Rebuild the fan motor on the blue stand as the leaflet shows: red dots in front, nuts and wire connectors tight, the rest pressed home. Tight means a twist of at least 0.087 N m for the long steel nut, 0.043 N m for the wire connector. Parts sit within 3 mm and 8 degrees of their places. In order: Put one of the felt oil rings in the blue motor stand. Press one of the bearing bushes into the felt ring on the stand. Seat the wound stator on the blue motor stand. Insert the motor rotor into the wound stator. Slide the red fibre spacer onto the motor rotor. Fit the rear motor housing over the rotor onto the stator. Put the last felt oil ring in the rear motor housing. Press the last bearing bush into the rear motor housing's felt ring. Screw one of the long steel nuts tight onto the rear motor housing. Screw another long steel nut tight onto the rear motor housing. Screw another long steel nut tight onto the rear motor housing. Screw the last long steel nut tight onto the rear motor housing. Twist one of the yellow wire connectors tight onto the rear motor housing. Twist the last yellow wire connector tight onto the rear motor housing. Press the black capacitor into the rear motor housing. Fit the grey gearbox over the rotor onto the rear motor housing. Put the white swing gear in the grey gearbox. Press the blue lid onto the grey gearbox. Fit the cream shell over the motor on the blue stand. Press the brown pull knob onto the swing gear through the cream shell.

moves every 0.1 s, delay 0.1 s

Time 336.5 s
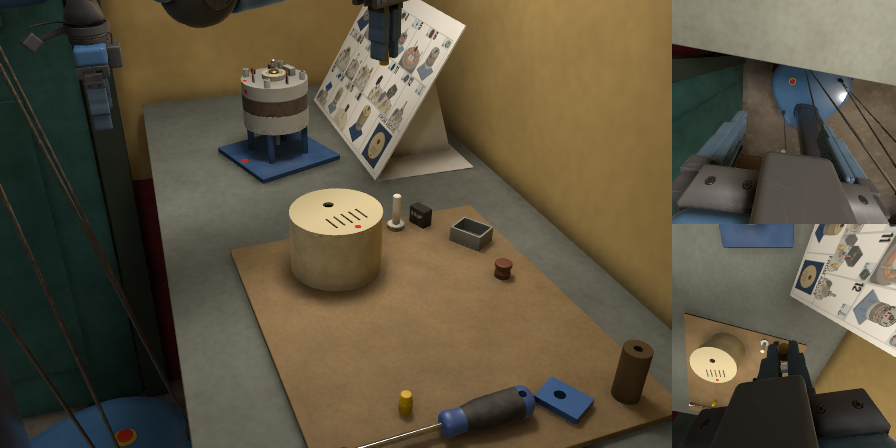C531 R513577510500600500563500578014e456539458 L396607524500600500528500404094e318544506

R468504527500464501500
R468504526500464501500
R467505525500463500500
R466506524501463500500
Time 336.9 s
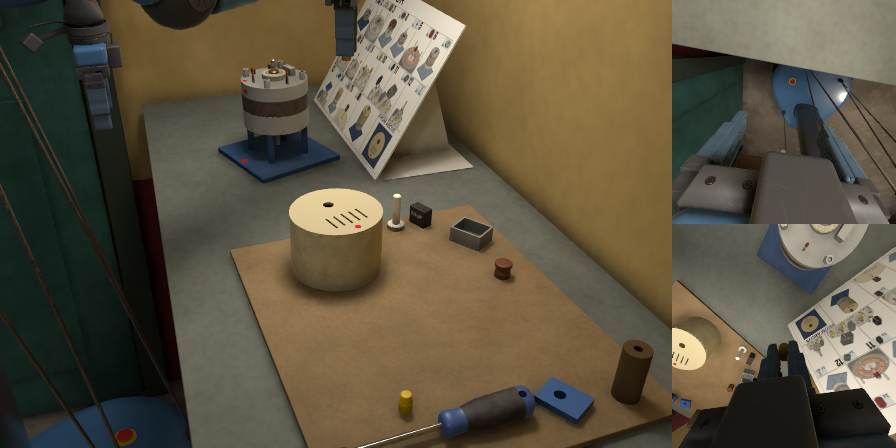C531 R498579522500600499511501599014e449541463 L396607524500600500528500404094e318544506

R466506524500464500500
R466506525500464500500
R467508523500465501500
R470509520500468501500
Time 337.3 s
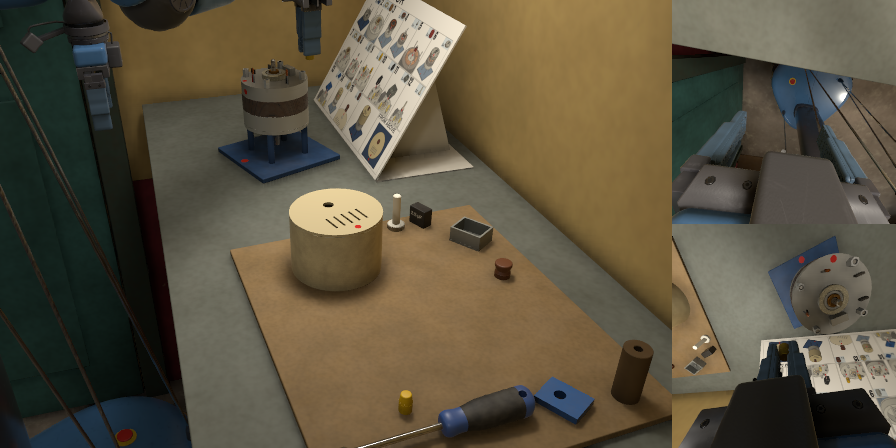C531 R483582532501600499456501590014e441542467 L396607524500600500528500404094e318544506

R479509514500477500500
R487508508501486500500
R494505503501493500500
hold
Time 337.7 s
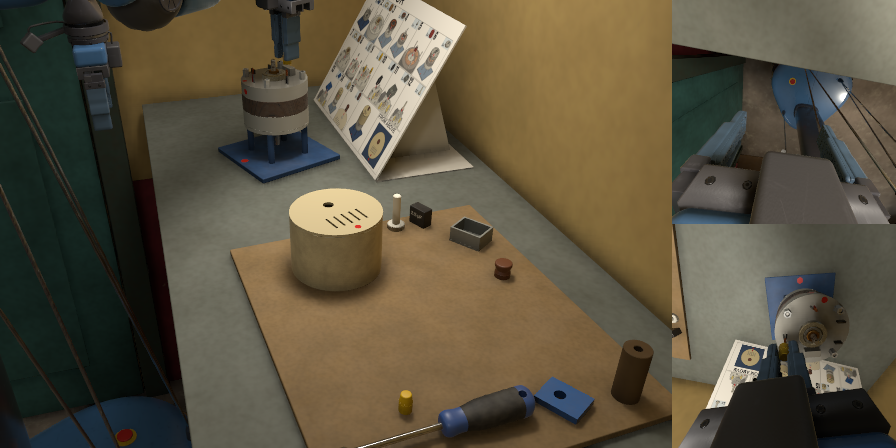C531 R474586538500600500431500572014e436543469 L396607525500600500528500404094e318544506

hold
hold
R500500500
R500501500500500501500
R499502500
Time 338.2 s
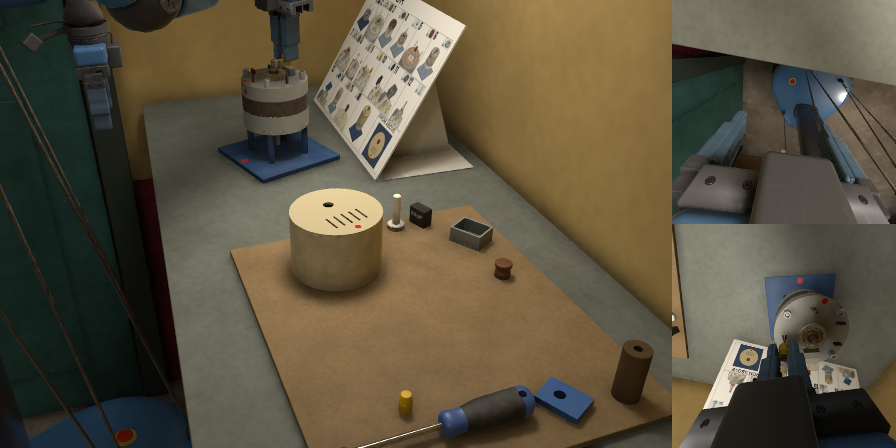C531 R474586538500600500430500572014e436543469 L396607524500600500528500404094e318544506

R500504500
R500505500
R500505499
R500505500
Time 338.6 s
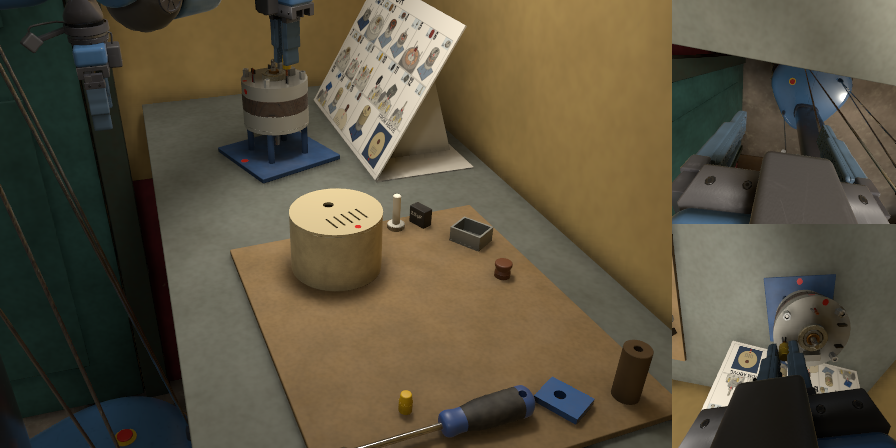C531 R474588538500600500430500571014e436543469 L396607524500600500528500404094e318544506

R500505500
R500505500
hold
R500501500
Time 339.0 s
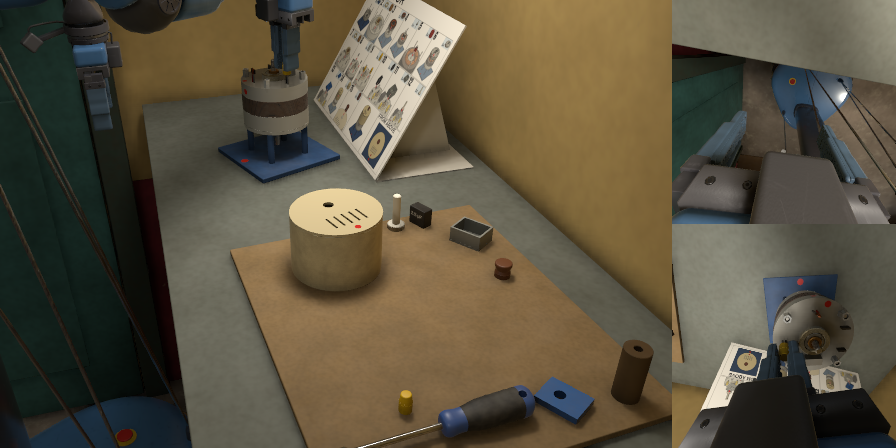C531 R474590538500600500430500571014e436543469 L396607524500600500528500404094e318544506

hold
hold
R501500500499523500500
R501500500499546500500
R501500500500553500500
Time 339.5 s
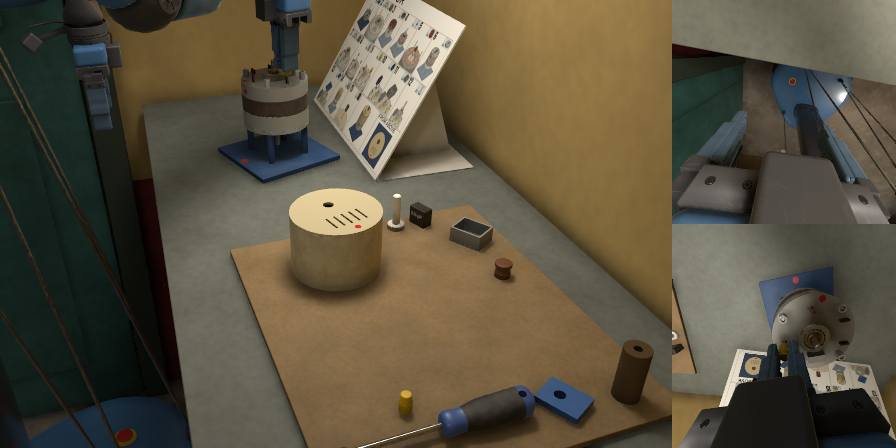C531 R474590538499600499449500586014e436543469 L396607524500600500528500404094e318544506

R501500500500554499500
R501500500500553499500
R501500499500553500500
R500501500499554500500
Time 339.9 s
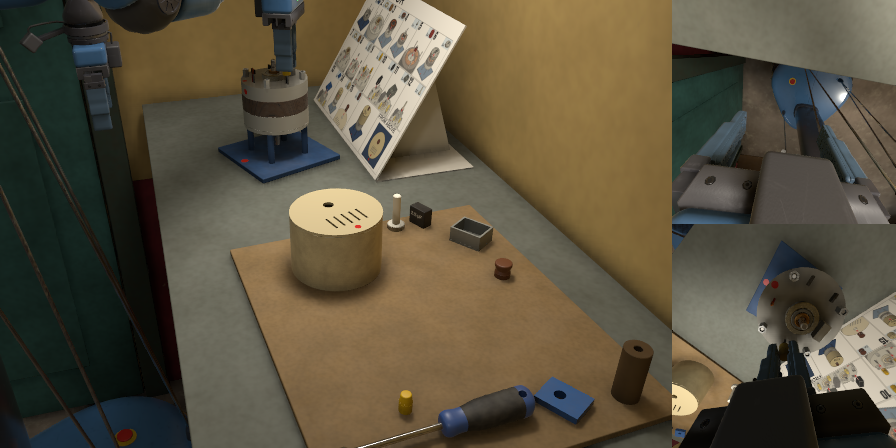C531 R474590538500600500528500596014e436543469 L396607524500600500528500404094e318544506

R500501500499554500500
R500501500500554500500
R500501500500554500500
R500501500499553500500
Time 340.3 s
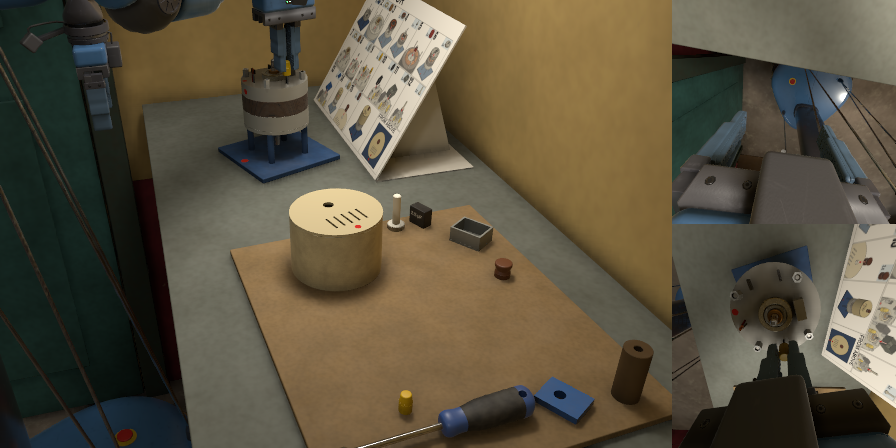C531 R474590538500600500590500544014e436543469 L396607524500600500528500404094e318544506

R500501500499553500500
R500501500500554500500
R500501500500554500500
R500501500500553500500
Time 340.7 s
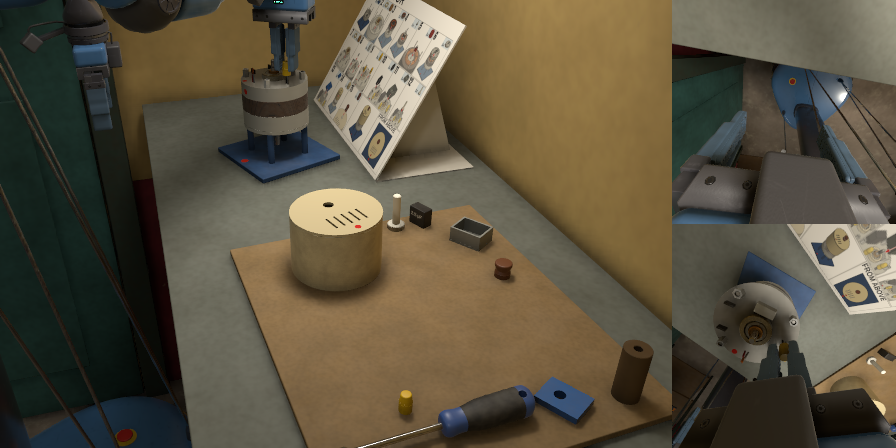C531 R475590538500600500593500464014e436543469 L396607524500600500528500404094e318544506

R500501500500553500500
R499501500500554500500
R499501500500554500500
R499501500500553500500
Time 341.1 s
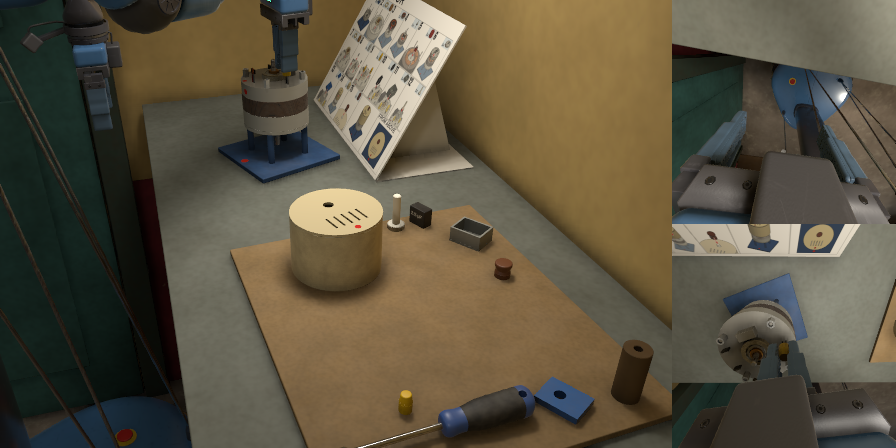C531 R475590538500600500537500407014e436543469 L396607524500600500528500404094e318544506

R499501500499553500500
R499501501499554500500
R499501501500554500500
R499501501500553500500
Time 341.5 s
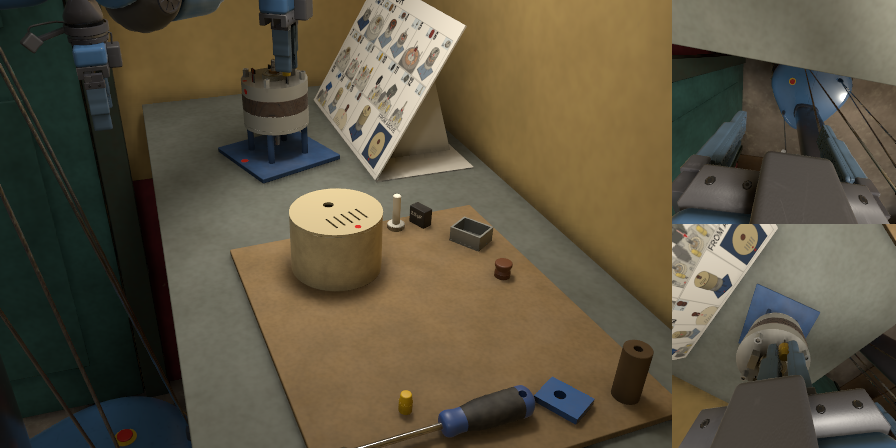C531 R474590537500600500457500410014e436543469 L396607524500600500528500404094e318544506

R499501501500553500500
R500501501500554500500
R500500501500554500500
R500500501500553500500
